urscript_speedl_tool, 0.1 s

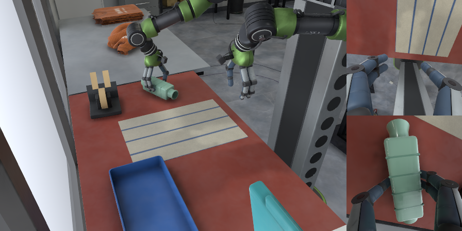R -89 600 1087, 9 96 -27, -71 -13 -70, 51, tips 0 -33 145, 12 35 146, -12 35 146. L 189 458 797, 0 100 -2, -35 2 94, 70, tips 0 44 145, 12 -43 146, -12 -43 146. Base. Camera 635, -2 57 82, 100 4 0

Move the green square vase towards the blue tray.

speedl(in_tool([0.017, 0.007, -0.056, 0.00, 0.00, 0.00]), a=5) # right
rq_move(183) # right
set_thumb([0.000, 0.000, 0.000]) # right
set_index([0.000, 0.000, 0.000]) # right
set_middle([0.000, 0.000, 0.000]) # right
speedl(in_tool([0.000, 0.000, 0.000, 0.00, 0.00, 0.00]), a=5) # left
rq_move(113) # left
set_thumb([0.000, 0.000, 0.000]) # left
set_index([0.000, 0.000, 0.000]) # left
set_middle([0.000, 0.000, 0.000]) # left
set_base([0.000, 0.000, 0.00])
